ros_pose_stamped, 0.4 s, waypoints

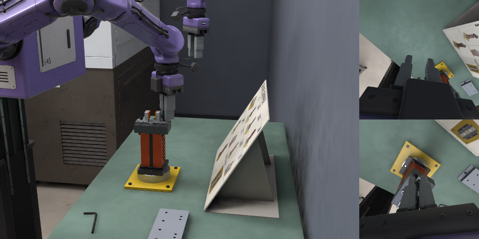R 459 21 205, 0 0 -100, 78 -63 0, 9. L 459 338 331, 0 0 -100, 72 -69 0, 28. Base. Camera 838 -1147 593, -27 91 -31, 96 28 0
right_pose: {position: {x: 0.4588, y: 0.0212, z: 0.2047}, orientation: {x: 0.901, y: 0.433, z: 0.000, w: 0.002}}
right_gripper: {position: 0.0088}
left_pose: {position: {x: 0.4590, y: 0.3380, z: 0.3308}, orientation: {x: 0.919, y: 0.393, z: -0.002, w: 0.001}}
left_gripper: {position: 0.0281}
base: {forward: 0.0000, left: 0.0000, turn_left: 0.000}

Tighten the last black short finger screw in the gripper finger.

right_pose: {position: {x: 0.4607, y: 0.0185, z: 0.2046}, orientation: {x: 0.954, y: 0.301, z: 0.000, w: 0.002}}
right_gripper: {position: 0.0002}
left_pose: {position: {x: 0.4587, y: 0.3378, z: 0.3311}, orientation: {x: 0.919, y: 0.393, z: -0.001, w: 0.001}}
base: {forward: 0.0001, left: 0.0000, turn_left: 0.000}
